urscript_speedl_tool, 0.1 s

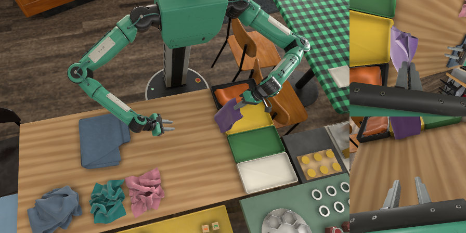R 20 1205 485, 80 57 19, 23 0 -97, 30. L 359 1093 546, -53 84 -13, -82 -54 -20, 3. Base. Camera 1293, 3 91 41, 100 -3 0

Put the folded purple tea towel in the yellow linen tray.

speedl(in_tool([0.000, 0.000, 0.000, 0.00, 0.00, 0.00]), a=5) # right
rq_move(185) # right
speedl(in_tool([-0.001, -0.046, -0.014, -0.09, -0.02, 0.00]), a=5) # left
rq_move(247) # left
set_base([0.000, 0.000, 0.00])
